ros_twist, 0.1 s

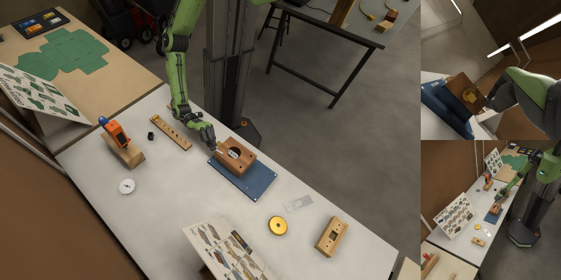R 400 -324 87, 89 3 -46, 43 30 85, 0, tips 16 38 124, 16 53 126, 6 44 68, -10 40 61. Base. Camera 790 -511 806, -49 22 -84, 40 91 1

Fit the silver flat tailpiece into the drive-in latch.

twist: {linear: {x: 0.005, y: 0.000, z: 0.103}, angular: {x: 0.00, y: 0.00, z: 0.00}}
gripper: {position: 0.000}
thumb: {thumb_x: 0.000, thumb_y: 0.000, thumb_z: 0.000}
index: {index_x: 0.000, index_y: 0.000, index_z: 0.000}
middle: {middle_x: 0.000, middle_y: 0.001, middle_z: -0.010}
ring: {ring_x: 0.000, ring_y: 0.010, ring_z: -0.011}
cmd_vel: {linear: {x: 0.000, y: 0.000}, angular: {z: 0.00}}
